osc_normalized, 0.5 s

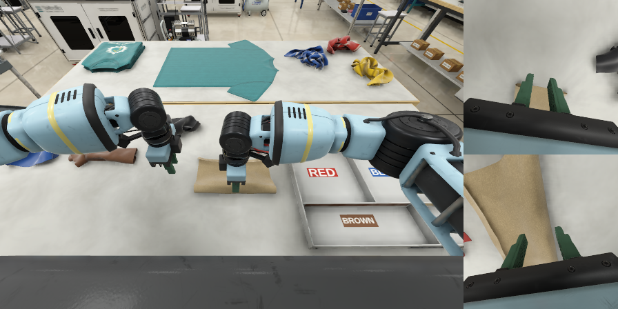R 442 -12 871, 1 0 -100, -100 1 -1, 50. L 473 180 907, 0 0 -100, 100 1 0, 26. Base. Head 0 52. Camera 161 0 1360, 62 0 -79, 0 -100 0

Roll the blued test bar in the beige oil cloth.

[-0.008, 0.012, -0.076, 0.000, 0.000, 0.000, 0.09, 0.000, 0.000, 0.000, 0.000, 0.000, 0.000, 0.52, 0.000, 0.000, 0.000, 0.000, 0.000]
